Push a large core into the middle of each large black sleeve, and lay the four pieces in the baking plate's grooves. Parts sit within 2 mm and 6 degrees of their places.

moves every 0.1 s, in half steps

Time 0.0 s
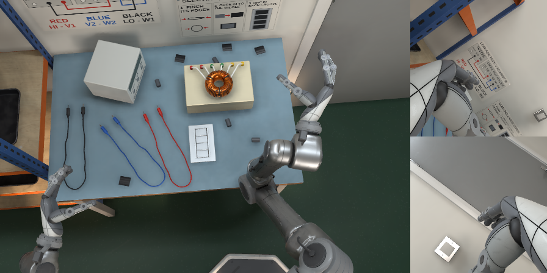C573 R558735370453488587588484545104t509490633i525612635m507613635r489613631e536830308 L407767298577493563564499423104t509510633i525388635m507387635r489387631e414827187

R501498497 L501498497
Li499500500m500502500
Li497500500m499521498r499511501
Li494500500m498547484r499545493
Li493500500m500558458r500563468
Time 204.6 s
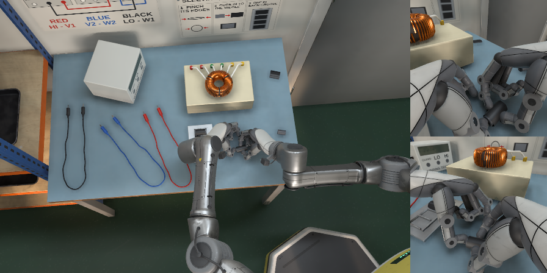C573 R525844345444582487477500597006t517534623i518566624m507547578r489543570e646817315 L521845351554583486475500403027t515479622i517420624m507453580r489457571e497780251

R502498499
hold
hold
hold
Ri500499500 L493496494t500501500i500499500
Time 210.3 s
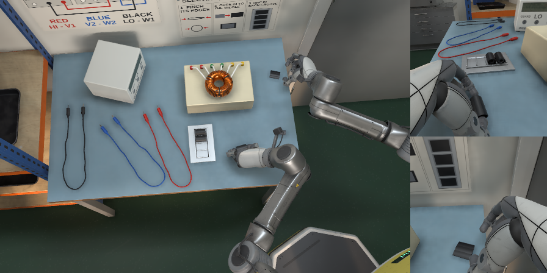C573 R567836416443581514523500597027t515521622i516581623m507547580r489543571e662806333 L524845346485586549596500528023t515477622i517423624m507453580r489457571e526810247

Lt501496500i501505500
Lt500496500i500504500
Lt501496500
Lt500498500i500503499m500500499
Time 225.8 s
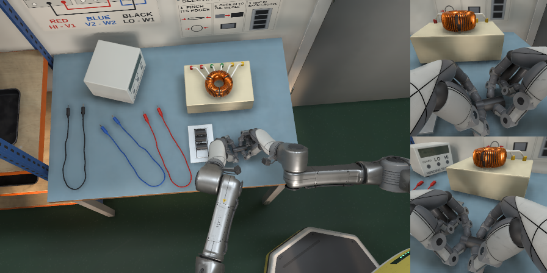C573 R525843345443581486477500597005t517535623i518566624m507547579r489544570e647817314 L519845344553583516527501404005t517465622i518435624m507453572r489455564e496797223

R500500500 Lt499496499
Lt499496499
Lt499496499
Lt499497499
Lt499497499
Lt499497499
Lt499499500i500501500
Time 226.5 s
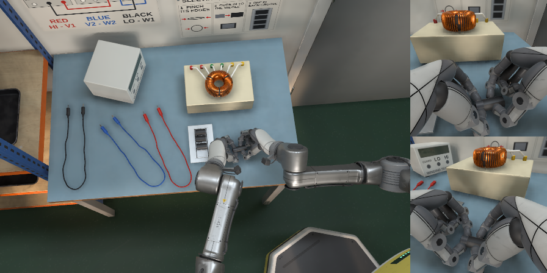C573 R524844345443581486477500597005t517535623i518566624m507547579r489544570e646817314 L519845344553583516527501404005t517465622i518435624m507453572r489455564e496797223

Lt500501500i500499500
hold
Lt500501500i500499500
Lt500501500i500499500
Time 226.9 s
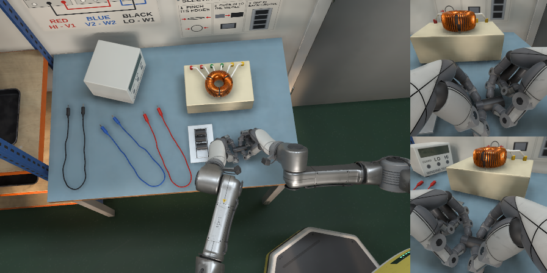C573 R524844345443581486477500597005t517535623i518566624m507547579r489544570e646817314 L519845344553583516527501404007t517466622i518434624m507453572r489455564e496797223

Lt500503500i500497500
Lt499506500i499493500m500500502r500501502
Lt499509500i499490500m500501505r500501504
Lt498511500i498489499m500500506r500501505
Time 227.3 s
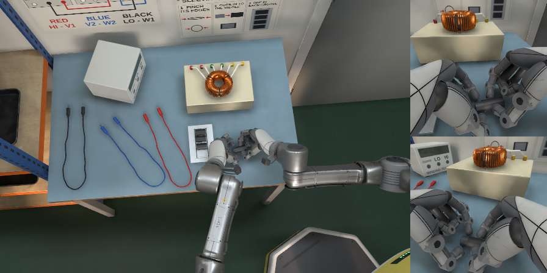C573 R524844345443581486477500597005t517535623i518566624m507547579r489544570e646817314 L519845344553583516527501404018t516474622i517425624m507453576r489456567e496797223

Lm500500505r500501504
Lt499504500r500501503
Li500499500m500500502
Lr500500501
L502498499500502500500
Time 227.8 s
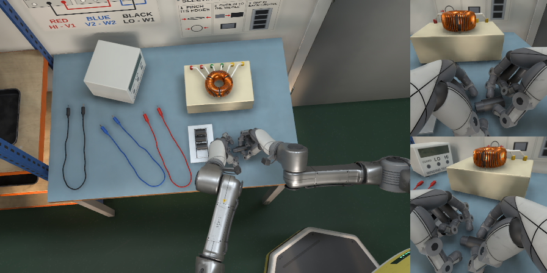C573 R524844345443581486477500597005t517535623i518566624m507547579r489544570e646817314 L519845344553583516527501404027t515479622i517420623m507453580r489457571e496797223

L499500503499512498500
L494500507498524496500
L488498514498536496500
L485498517497544499500
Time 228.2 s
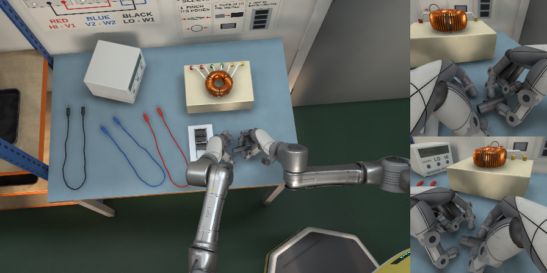C573 R524844345443581486477500597005t517535623i518566624m507547579r489544570e646817314 L517845345557582505508500400027t515479622i517420623m507453580r489457571e492790229

L490498524498550501500
L499496529501550502500
L506496526502538499500
L511498517500524500500
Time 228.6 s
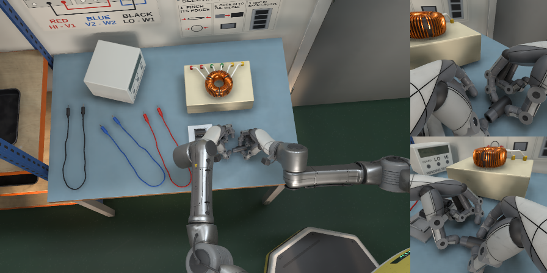C573 R524844345443581486477500597005t517535623i518566624m507547579r489544570e646817314 L517845350556582488478500402027t515480622i517420623m507453580r489457571e497784247

L516498508
L519498505
L520498502t500499500
L516498502
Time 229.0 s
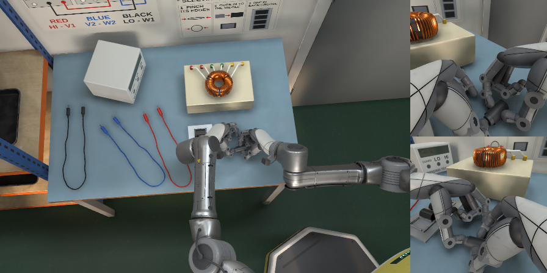C573 R524844345443581486477500597005t517535623i518567624m507547579r489544570e646817314 L520845351555582486476500403027t515479622i517420623m507453580r489457571e499783250

hold
hold
hold
Rt500501500i500499500 L491496495i500499500
Rt500500501i500499500 L482490493
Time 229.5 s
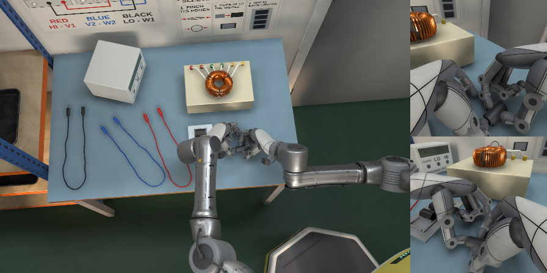C573 R524844345443581486477500597006t517535623i518567624m507547579r489544570e646817314 L520845351555582486476500403027t515479622i517419623m507453580r489457571e499783250

R504496498t500499500i500501500 L472468490502498499500t500501500
R504492498 L469440489504494500500
R509480501t500499499i500502499 L480410484514482503500
R516466502502500499500t500498500i500502500 L497388482521468504500
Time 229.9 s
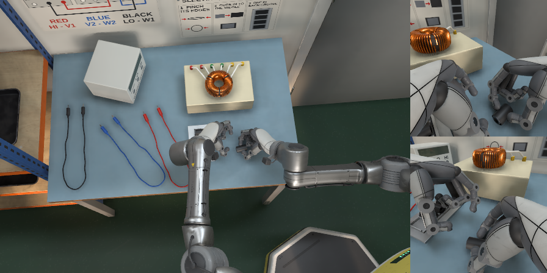C573 R525842345442581486477501597007t517534623i518568624m507547579r489544570e647817315 L514834350555583493482504402028t515480622i517419623m507453580r489457571e492781242

R532452508t499495500i499505500 L510380478527458502500
R551444518t499492500i499507500r500500501 L516382480528452499500
R578448535t499490499i499509499m500500501e562484539 L520402481525448498500
R600454551t499491499i499509499e584480545 L525422483521446493500
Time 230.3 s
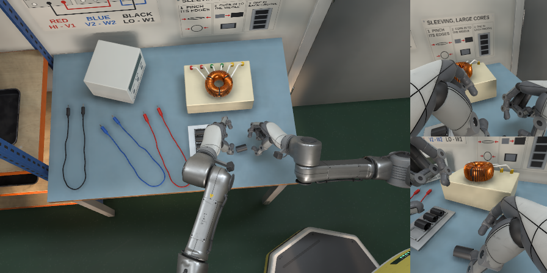C573 R535832349443581487477500597019t516526623i517576624m507547579r489544571e655816319 L515811347550583526514521403028t515480622i517419623m507453580r489457571e484781222

R612462559i499506500e596476542 L525446483516444491500
R614468560499498498500 L522462484512442488500
R615476558 L518478486510440487500
R615484558499500498500 L518490486507440486500
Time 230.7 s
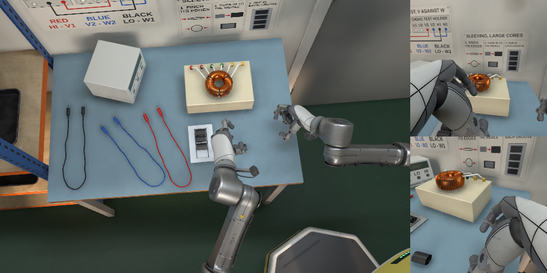C573 R555826360443581486476500597027t515520622i516581623m507547580r489544571e676811326 L518802345542577549548527416028t515480622i517419623m507453580r489457571e499803216

R610492556e602464516 L518498486505438485500
R600498551e594460512 L518506486505438485500
R580502540 L519518488501440487500
R560502529 L519530490496440486500e615548541
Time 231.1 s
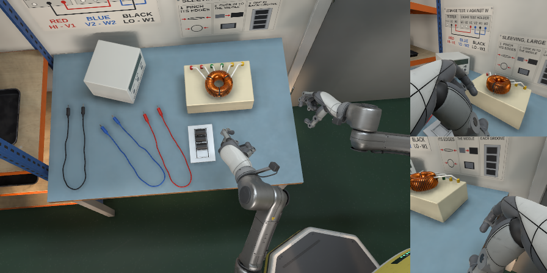C573 R577825371444581486477500597027t515520622i516581624m507547580r489544571e696804327 L521801342525571566581523445028t515480622i517419623m507453580r489457571e523819220

R532500515 L519544490492440486500e578524541
R510500504501500497500 L518556492489440485500e537502541
R499498498 L517574493485442485500e510490544
L515586494481446486500e506486550
